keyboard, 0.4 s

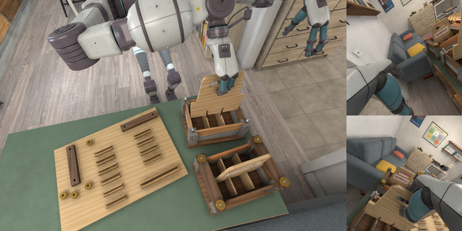R 137 478 387, 0 100 -3, 9 -3 -100, 3, tips 21 44 153, 35 66 155, 10 68 155. L 477 477 605, 1 100 0, -34 0 94, 119, tips 21 14 152, 30 -130 154, 6 -130 154. Camera 1523, -6 86 50, 100 7 0

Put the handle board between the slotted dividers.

R> d1 f42 x3
